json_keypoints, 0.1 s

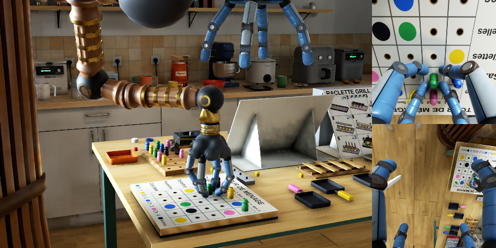R 580 92 477, 0 0 -100, 0 100 0, 195, tips 0 -110 179, 109 0 179, 0 109 179, -109 0 179. L 402 383 43, 0 0 -100, -99 11 0, 37, tips 0 27 178, 28 0 178, 0 -29 178, -28 0 178. Camera 748 -871 551, -31 92 -23, 95 32 0
{"right": {"points": [580.5, 92.2, 597.3, 580.3, -15.8, 477.6, 580.3, 199.6, 477.1], "thumb": [0.0, -109.6, 178.9], "index": [109.4, -0.1, 179.0], "middle": [0.0, 109.4, 179.0], "ring": [-109.4, -0.1, 179.0]}, "left": {"points": [402.5, 383.7, 163.1, 374.0, 386.7, 43.1, 430.8, 380.3, 43.1], "thumb": [0.0, 27.4, 178.0], "index": [28.2, -0.5, 177.9], "middle": [-0.3, -29.4, 177.8], "ring": [-27.7, -0.2, 178.2]}}

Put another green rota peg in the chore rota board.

{"right": {"points": [580.8, 92.5, 597.0, 580.8, -15.5, 477.3, 580.4, 199.9, 476.8]}, "left": {"points": [402.8, 384.3, 180.1, 372.1, 387.5, 60.2, 433.1, 380.7, 60.1], "thumb": [0.0, 28.5, 178.6], "index": [29.2, -0.5, 177.9], "middle": [-0.3, -32.7, 179.7], "ring": [-28.1, -0.2, 178.2]}}
